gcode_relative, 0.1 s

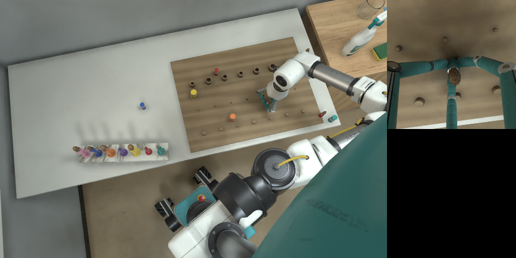R 230 -521 22, 0 0 -100, -91 -40 0, 13, tips 0 -12 197, 13 8 199, -10 7 198. Base. Camera 91 1 1212, 20 -16 -97, -62 -79 0

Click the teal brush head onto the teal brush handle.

G91 G1 X-0.2 Y0.4 Z3.4 A0.0 B0.0 C0.0 S27.7
